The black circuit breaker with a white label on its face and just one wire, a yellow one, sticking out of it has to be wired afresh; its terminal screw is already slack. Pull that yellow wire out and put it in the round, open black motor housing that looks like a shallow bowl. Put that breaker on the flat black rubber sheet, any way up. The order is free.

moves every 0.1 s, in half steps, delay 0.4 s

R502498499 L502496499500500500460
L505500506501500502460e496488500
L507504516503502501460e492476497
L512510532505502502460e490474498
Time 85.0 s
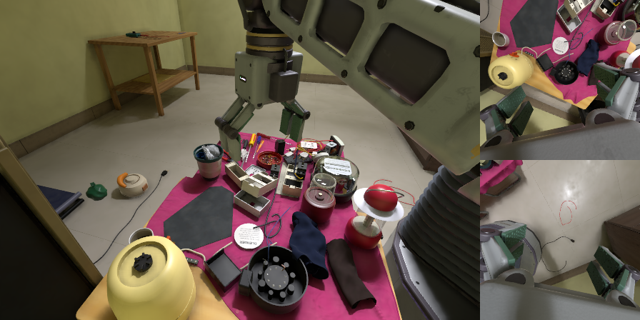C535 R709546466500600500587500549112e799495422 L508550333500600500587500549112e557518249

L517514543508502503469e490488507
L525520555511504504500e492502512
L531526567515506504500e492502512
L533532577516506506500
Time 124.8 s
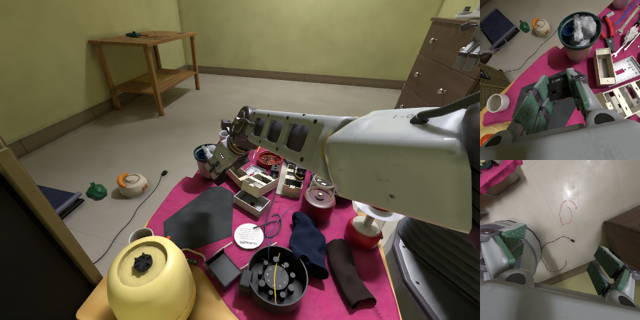C535 R708546466500600500587500549112e799495422 L481599382457580542570500572032e546517272

L477528473499492503500
L484530479498492501500
L488532483
L492532486
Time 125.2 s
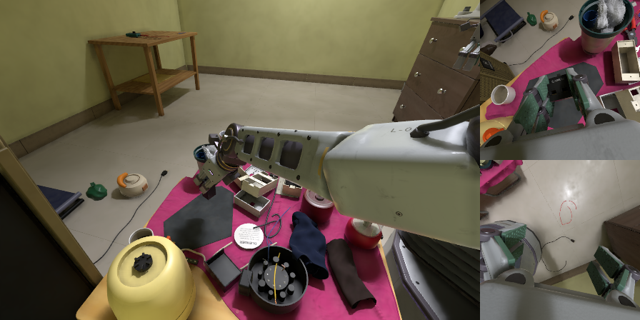C535 R708546466500600500587500549112e799495422 L474605373455580539565500576032e547518271

L493530490
L494524492
L498518496
L501512497
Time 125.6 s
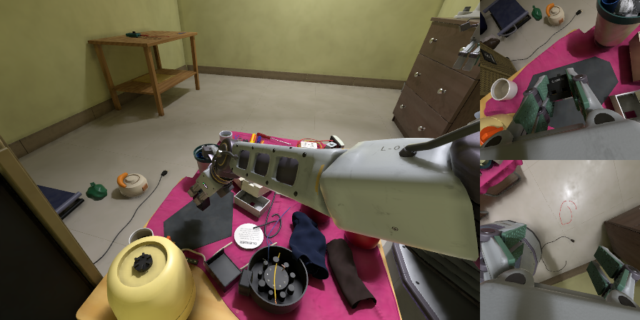C535 R708546466500600500587500549112e799495422 L469613368452580536561501579032e548521272

L499504498
hold
hold
hold
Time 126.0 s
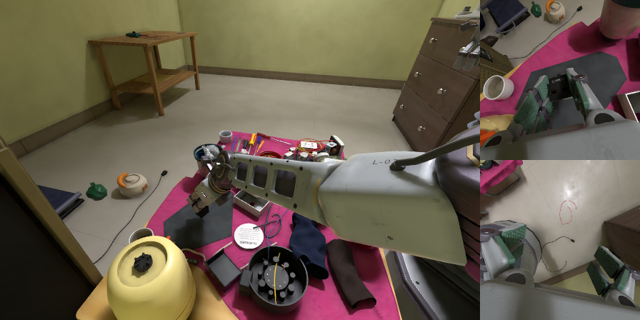C535 R708546466500600500587500549112e799495422 L468619367452580536561501579032e549525274

hold
L502498499
L502502499
L502508499
L500512500
L499512498
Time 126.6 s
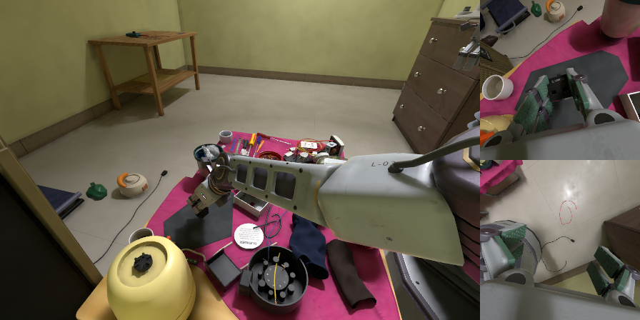C535 R708546466500600500587500549112e799495422 L468620366452580536561501579032e549526274

L499510498
L503508501
L503506501
L502502499
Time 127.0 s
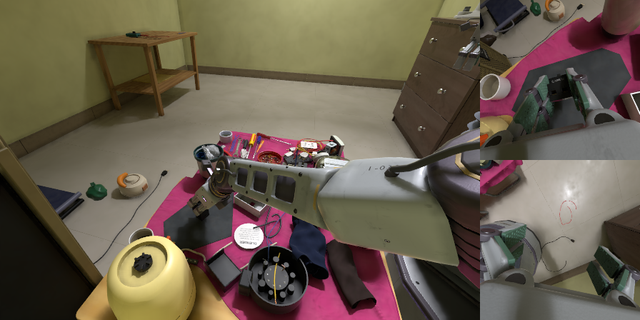C535 R708546466500600500587500549112e799495422 L468622367452580536561501579032e549527275

L502500499
L502500499
hold
hold
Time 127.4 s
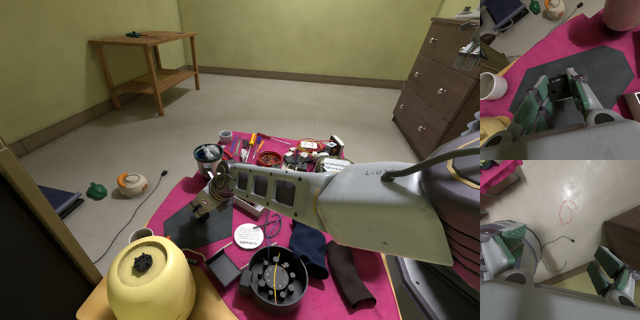C535 R708546466500600500587500549112e799495422 L468625366452580536561501579032e550529277

hold
hold
L500496500502500499532
hold
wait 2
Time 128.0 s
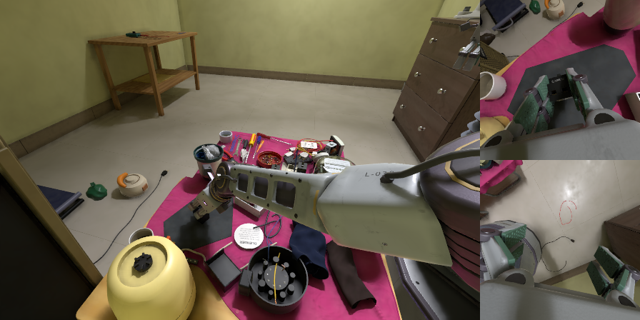C535 R708546466500600500587500549112e799495422 L468626366452580536561501579032e550529277

hold
hold
L501494497
L505488496
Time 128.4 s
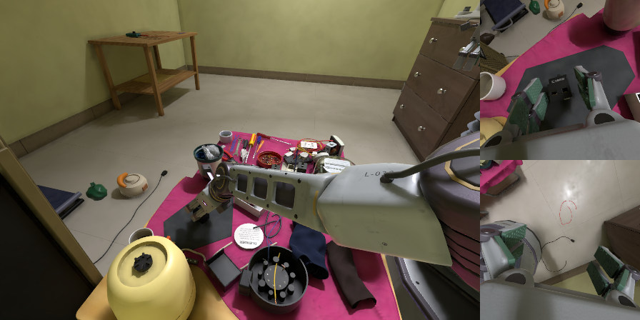C535 R708546466500600500587500549112e799495422 L468626367453580537561500579060e550529277

L508480494
L512470492
L514460492500500500540
L517450490500500500540
L521444488500500500540
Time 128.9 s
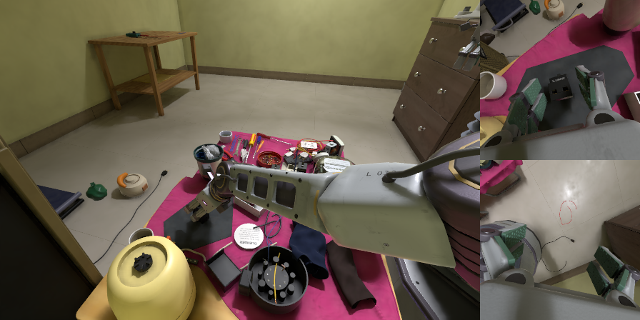C535 R708546466500600500587500549112e799495422 L469625366453580537561500579064e550529276

L521440488500500500533
L521438488
L520438486
L520438486
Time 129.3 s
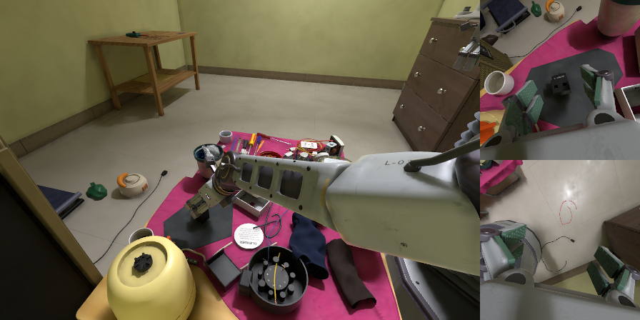C535 R708546466500600500587500549112e799495422 L472616364452580537561500579087e549523271

L522438486
L524438485
L521442488
L516452491
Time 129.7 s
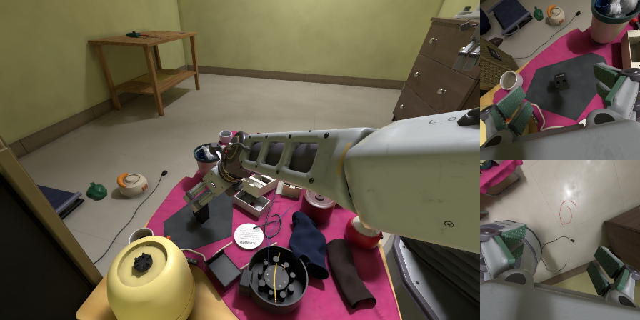C535 R708546466500600500587500549112e799495422 L476604362452580537561500579111e547511264

L510464493
L508476494
L506486495
L503492497
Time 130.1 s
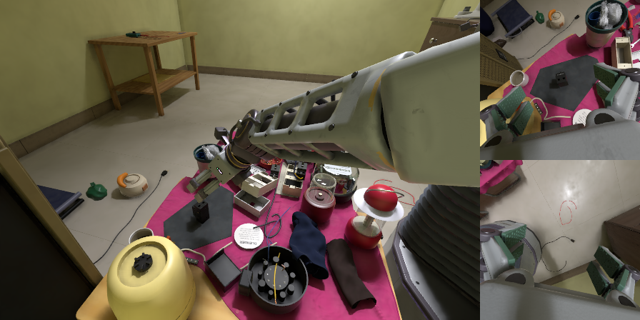C535 R708546466500600500587500549112e799495422 L480594359452580537561500579112e545496260

hold
hold
hold
hold
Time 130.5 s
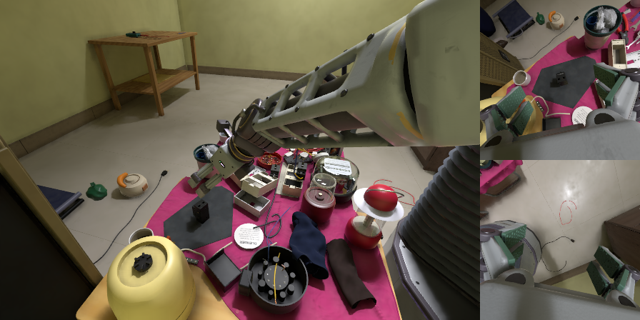C535 R708546466500600500587500549112e799495422 L481589358452580537561500579111e545489259

hold
hold
hold
hold
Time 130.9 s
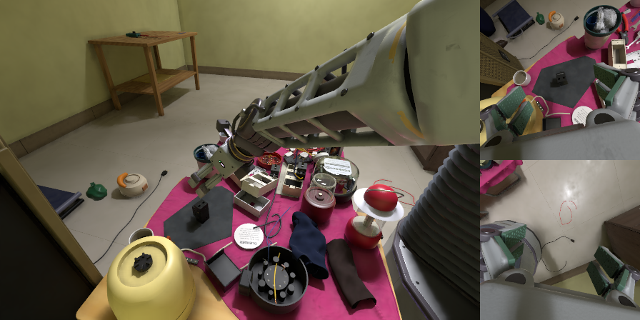C535 R708546466500600500587500549112e799495422 L481589358453580537561500579111e545489259

hold
hold
hold
hold
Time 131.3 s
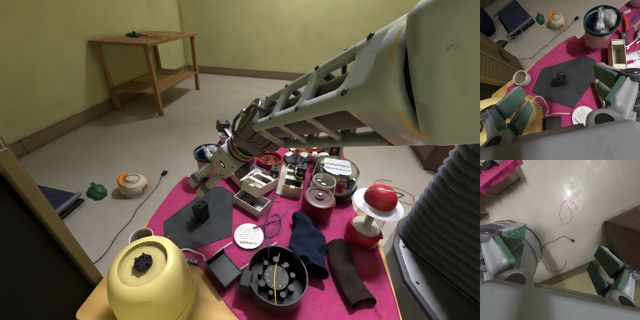C535 R708546466500600500587500549112e799495422 L481589358453580537561500579111e545489259

done
